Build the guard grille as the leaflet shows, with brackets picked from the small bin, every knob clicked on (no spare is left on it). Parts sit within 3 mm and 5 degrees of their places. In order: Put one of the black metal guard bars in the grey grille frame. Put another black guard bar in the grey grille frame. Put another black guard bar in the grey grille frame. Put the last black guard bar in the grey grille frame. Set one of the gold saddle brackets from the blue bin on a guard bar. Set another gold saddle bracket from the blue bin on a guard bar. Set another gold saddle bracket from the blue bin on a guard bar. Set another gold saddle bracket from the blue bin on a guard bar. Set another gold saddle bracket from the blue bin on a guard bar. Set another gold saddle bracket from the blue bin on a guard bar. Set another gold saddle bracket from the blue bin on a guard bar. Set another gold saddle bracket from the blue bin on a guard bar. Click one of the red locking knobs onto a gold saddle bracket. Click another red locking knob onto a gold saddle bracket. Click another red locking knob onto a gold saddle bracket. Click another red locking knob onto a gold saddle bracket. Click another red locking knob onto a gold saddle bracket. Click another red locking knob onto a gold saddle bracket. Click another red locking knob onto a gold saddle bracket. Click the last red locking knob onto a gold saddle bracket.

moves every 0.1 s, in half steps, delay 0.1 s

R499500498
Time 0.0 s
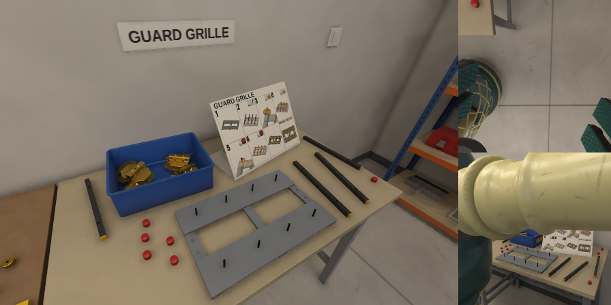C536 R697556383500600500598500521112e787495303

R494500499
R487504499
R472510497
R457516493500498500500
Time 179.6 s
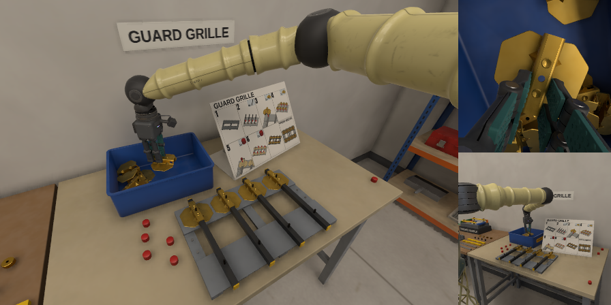C536 R436606397500600501486501401020e551513379

R518440476500516500500
R529464457500520500500
R538484441499520498500
R544496435499520498500e544500509
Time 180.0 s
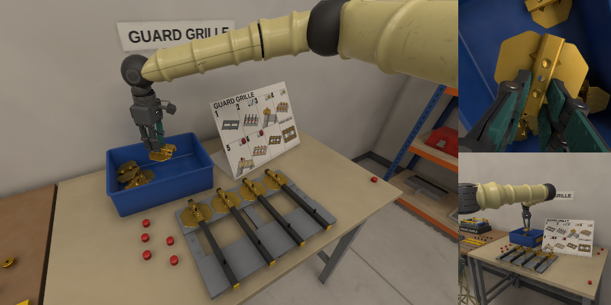C536 R441596390499600501473501404020e559509381

R545498437499522498500
R545500434497522499500
R546500432497522499500
R548500430499522498500
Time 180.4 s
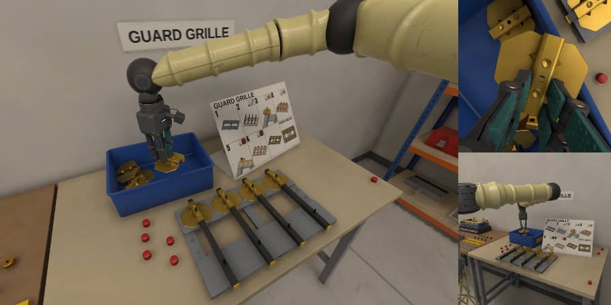C536 R451595377500600501458500409020e569509382

R549500432499520498500
R547502433500520500500
R546502432498522501500e535508503
R547500433497522499500
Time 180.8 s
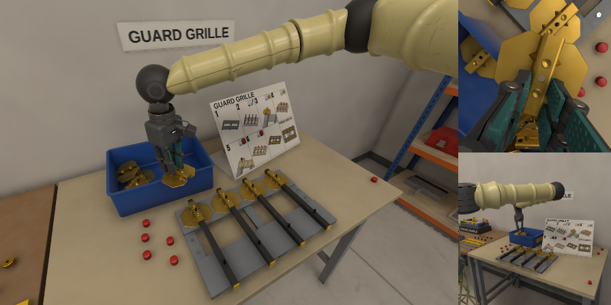C536 R461596362499600501444501417020e577509383

R549498432499520498500
R550498434499520498500
R549502432499522498500
R547502433499522498500
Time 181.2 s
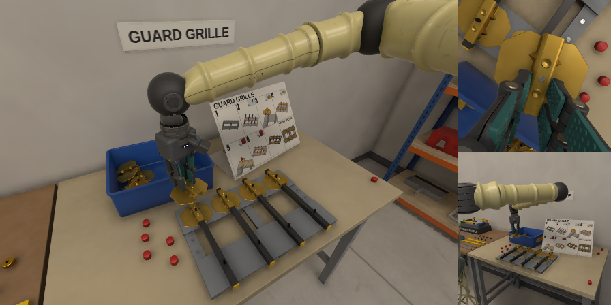C536 R473596346500600501430500429020e584509383

R546500432499522498500
R546502432497520499500
R545510434499520498500
R540524440500516500500
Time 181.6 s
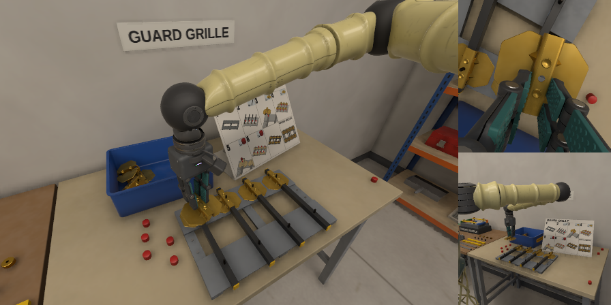C536 R482597333500600500421500439020e588510383

R536538445500514500500e504520499
R536546450499512498500
R537548451499510498500
R530550461498508501500
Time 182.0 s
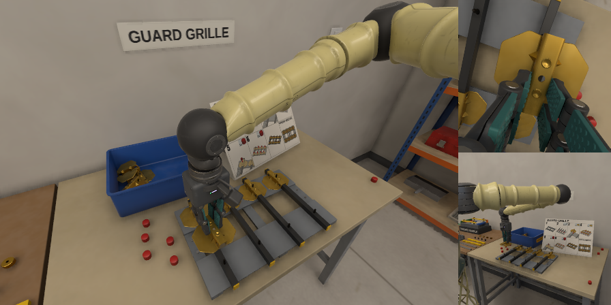C536 R490606322500600501415501448020e587514383

R520552472498508501500
R512552485
R504546495
R502532499
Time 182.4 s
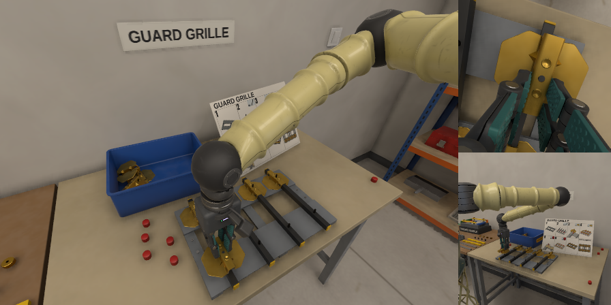C536 R494618317500600500412500452020e585517382

R502518499
R501508502
R500502500
hold
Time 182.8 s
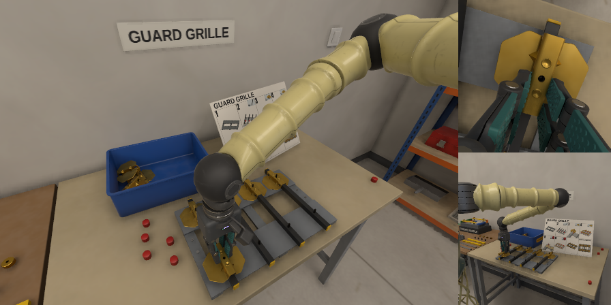C536 R494621317500600500412500452020e585518382

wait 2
R502498499
R503500501
R501504502
R500506500
